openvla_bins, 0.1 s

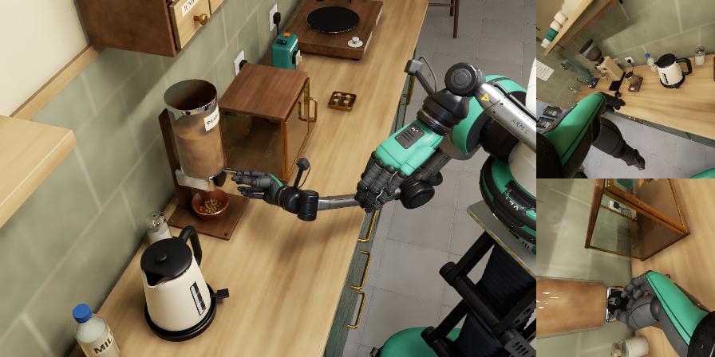R -83 0 1443, -99 -14 4, 7 -26 96, 14, tips 19 30 125, 21 69 125, 4 48 114, -11 40 109, -21 42 98. L 213 13 937, 5 72 70, 90 -33 28, 96, tips 15 12 123, 21 -106 124, 4 -106 125, -13 -107 122, -28 -104 102. Camera 1181, -5 -71 -70

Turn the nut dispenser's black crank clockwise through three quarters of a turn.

136 130 125 128 128 128 32 128 128 128 128 128 128 128 128 128 128 128 128 128 128 128 128 128 128 128 128 128 255 128 128 128 128 128 128 128 128 128 128 128 128 128 128 128
